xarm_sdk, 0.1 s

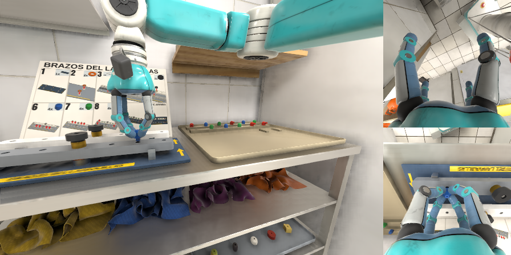R 437 -106 69, 0 0 -100, 89 46 0, 11, tips 0 -12 122, 12 0 123, 0 12 123, -12 0 123. L 295 341 127, -1 0 -100, 0 -100 0, 126, tips 0 73 123, 73 0 123, 0 -73 123, -73 0 123. Base. Head -34 12. Camera 155 -53 131, 81 -55 -20, -56 -83 0
right.set_servo_cartesian([437.2, -105.7, 68.8, -179.8, 0.2, 117.4])
right.set_gripper_position(74)
right.move_thumb(0.0, -12.4, 122.4)
right.move_index(11.9, 0.0, 122.9)
right.move_middle(0.0, 12.0, 122.7)
right.move_ring(-12.3, 0.0, 123.0)
left.set_servo_cartesian([295.4, 340.7, 126.6, 180.0, 0.3, 0.0])
left.set_gripper_position(850)
left.move_thumb(0.0, 72.7, 123.1)
left.move_index(72.8, 0.0, 123.1)
left.move_middle(0.0, -72.8, 123.1)
left.move_ring(-72.8, 0.0, 123.1)
base.move(0.0, 0.0, 0.0)
head.move(-34.3, 11.6)

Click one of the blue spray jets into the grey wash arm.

right.set_servo_cartesian([436.9, -105.2, 62.0, -179.8, 0.2, 117.5])
right.set_gripper_position(0)
right.move_thumb(0.0, -0.3, 115.3)
right.move_index(-8.0, 0.0, 110.7)
right.move_middle(0.0, -7.2, 111.6)
right.move_ring(7.6, 0.0, 110.8)
